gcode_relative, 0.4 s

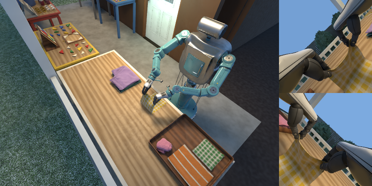R 694 -62 944, 42 11 -90, 87 24 43, 0, tips 14 38 125, 19 51 126, 4 48 126. L 690 70 946, 42 -12 -90, -87 24 -43, 0, tips 15 -36 125, 20 -48 125, 4 -46 125. Base. Camera 1270 560 1970, -41 -49 -77, -80 60 4

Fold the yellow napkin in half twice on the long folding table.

T1 G91 G1 X-39.9 Y-5.9 Z-17.9 A0.8 B-3.9 C-0.1 S0.0
T2 G91 G1 X-41.3 Y-4.6 Z-17.3 A-0.8 B-3.7 C0.0 S0.0
